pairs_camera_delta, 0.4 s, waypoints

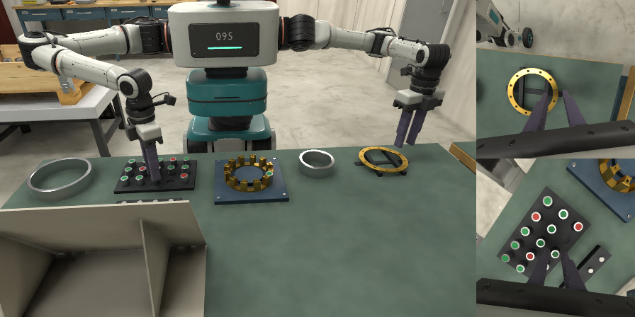R -238 40 856, 1 84 54, 55 45 -71, 29. L 514 -52 936, 1 84 55, 95 -18 25, 34. Base. Camera 1405, -2 -84 -55

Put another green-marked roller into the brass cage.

R: position x=-1 y=+15 z=+11 | L: position x=+0 y=+0 z=+0
